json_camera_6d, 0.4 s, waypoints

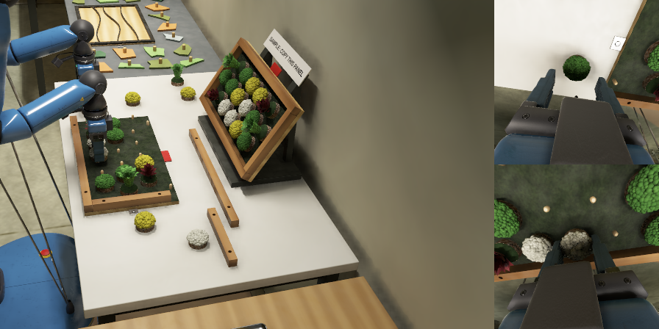R -439 -37 1775, -8 83 56, 31 55 -78, 51. L -535 -232 2011, -8 83 55, 31 55 -78, 72. Base. Camera 1027, 8 -83 -55
{"right": {"position": [-0.439, -0.037, 1.775], "rotation": [0.948, -0.113, 0.299, 0.311, 0.549, -0.776], "gripper": 0.051}, "left": {"position": [-0.535, -0.232, 2.011], "rotation": [0.948, -0.106, 0.301, 0.309, 0.548, -0.778], "gripper": 0.072}, "base": [0.000, 0.000, 0.000]}

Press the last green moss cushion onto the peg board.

{"right": {"position": [-0.439, -0.033, 1.777], "rotation": [0.947, -0.112, 0.300, 0.311, 0.549, -0.776], "gripper": 0.039}, "left": {"position": [-0.535, -0.232, 2.011], "rotation": [0.948, -0.106, 0.301, 0.309, 0.548, -0.778], "gripper": 0.072}, "base": [0.000, 0.000, 0.000]}
